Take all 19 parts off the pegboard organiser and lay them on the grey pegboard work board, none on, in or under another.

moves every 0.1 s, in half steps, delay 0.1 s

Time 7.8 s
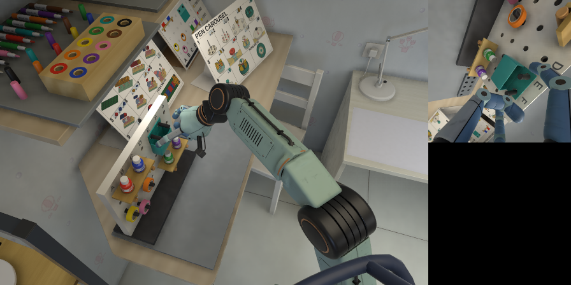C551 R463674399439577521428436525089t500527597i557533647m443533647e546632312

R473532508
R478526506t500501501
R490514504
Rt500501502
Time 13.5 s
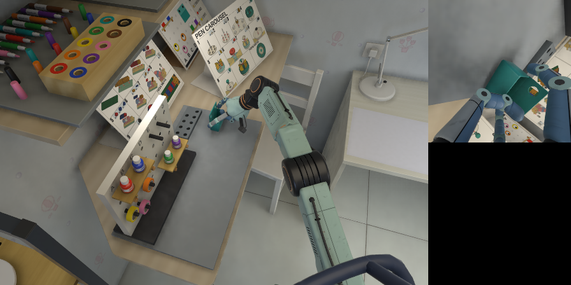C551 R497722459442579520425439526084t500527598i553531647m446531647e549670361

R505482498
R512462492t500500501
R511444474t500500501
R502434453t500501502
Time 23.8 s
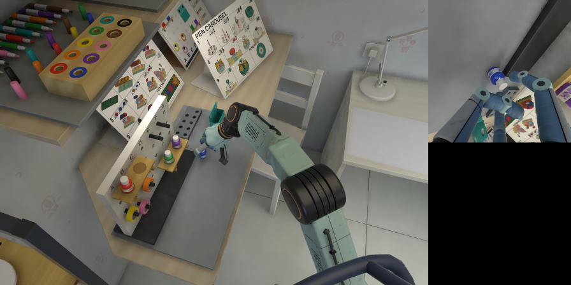C551 R481718420449584518421446528041t500529602i525513647m476514647e542642331

R489444491501500503500
R478430486
R467422480501498503500
R462424476
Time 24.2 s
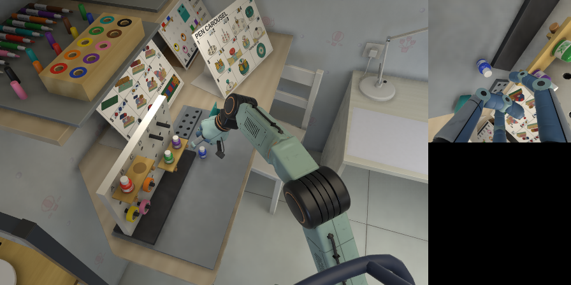C551 R477704418448583519421445527041t500529602i525513647m475514647e543640328

R464426477501500503500
R466430477500500504500
R473448482
R481464488
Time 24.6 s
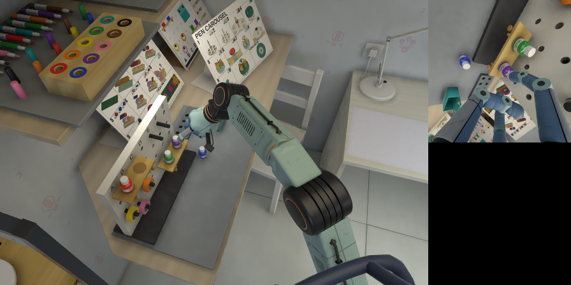C551 R470689413446582519422443527041t500529602i525514647m476514647e542638324

R492482494
hold
hold
R500502500
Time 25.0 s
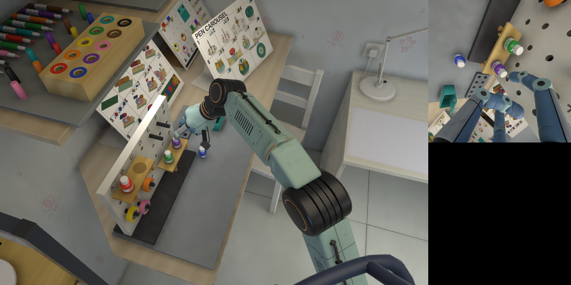C551 R468685412446582519422443527041t500529602i525514647m475514647e542638324

hold
hold
R492510503
R485522505
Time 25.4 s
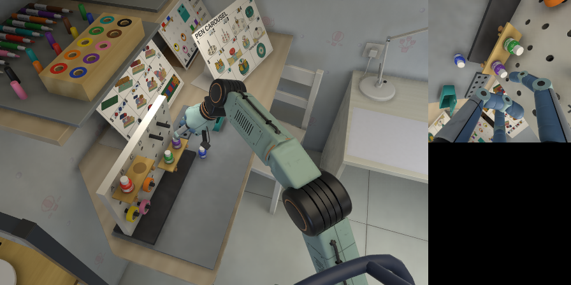C551 R468686412446582519423443527040t500529602i525514647m475514647e542638324

R480530507
R479534509
R482528508
R485524505
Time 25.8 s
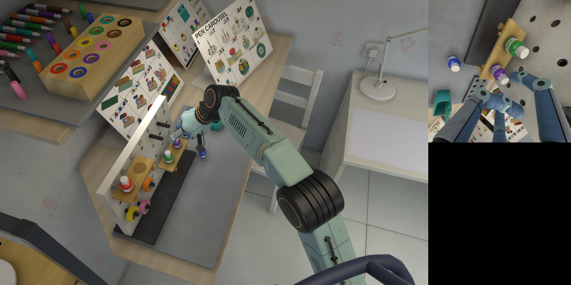C551 R463692414446582519422443527041t500529602i525514647m476514647e540641326

R490514502
hold
hold
hold
Ri493497501m506497501
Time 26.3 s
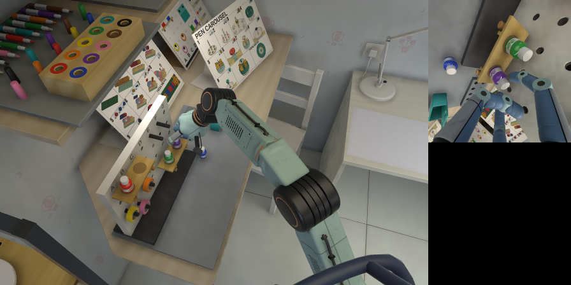C551 R462695414446582519422443527041t500529602i525514647m476514647e538642328

hold
Ri493497501m506496501
Ri491495499m508495499
Ri491495498m509495498
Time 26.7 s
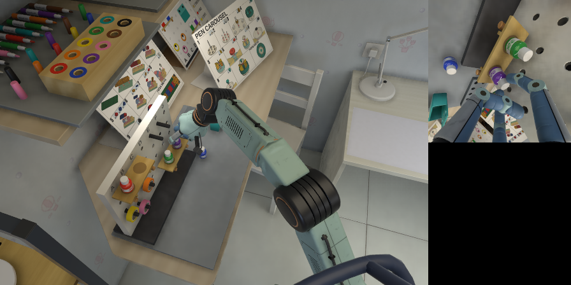C551 R462695414446582519423443527032t500529602i518511648m481511648e539642328

Ri490494497m509495498
Ri490494497m510495498
Ri489495496m510496497
Rm512497496
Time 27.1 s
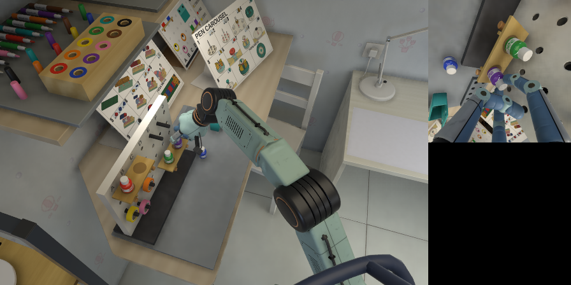C551 R462694414446582519423443527025t500529602i515506648m485507649e539642328

Rm512498496
Ri490497496
hold
R500502500
R507490499
R518480494
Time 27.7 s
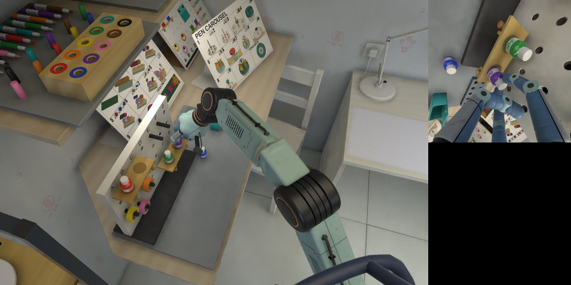C551 R462694414446582519423443527024t500529602i515505648m485506649e539642328

R542484487
R566494488
R570500518
R563510552499500497500
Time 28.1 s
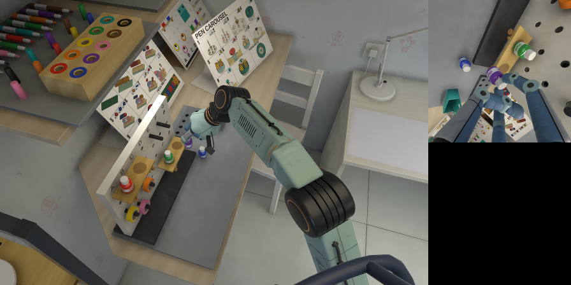C551 R472691412446582519423442527024t500529602i515505648m486506649e543638323

R548534572498500495500
R534554575
R524568566499500497500
R522576557
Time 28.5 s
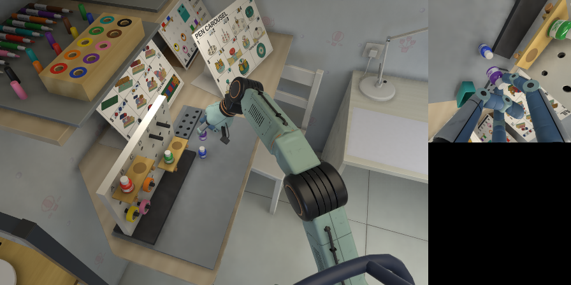C551 R483700428448583518421445527024t500529602i515505648m486506649e544643333

R514574538501502498500
R509568521
R504550506
R502532501
